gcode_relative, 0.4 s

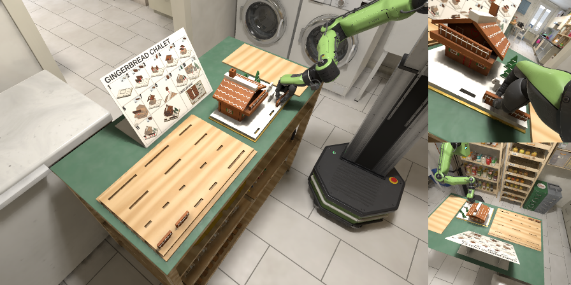R 365 -485 53, 16 -16 -97, -2 -99 16, 0, tips 16 37 124, 16 55 125, 7 45 63, -11 43 55. Base. Camera 1228 -215 836, -51 -36 -78, -57 82 -1

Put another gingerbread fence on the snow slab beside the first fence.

G91 G1 X0.0 Y0.2 Z-7.3
